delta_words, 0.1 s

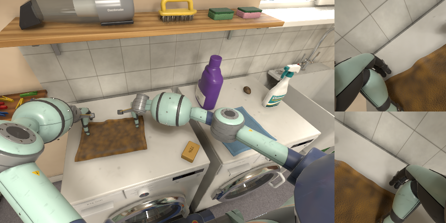R -133 618 563, -5 100 1, -24 -2 97, 81, tips 15 -1 124, 21 94 126, 4 95 125, -13 94 122. L -351 617 507, 1 100 0, 24 0 -97, 80, tips 15 1 125, 21 -95 126, 4 -95 125, -12 -95 122. Camera 652, 3 71 71, 100 -4 0

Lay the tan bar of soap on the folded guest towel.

R up 26 away 3 tipleft 1 close 1t500500500i500500500m500500500r500500500 L left 1 up 27 away 3 tipaway 0 open 1t500501500i500501500m500500500r500500500
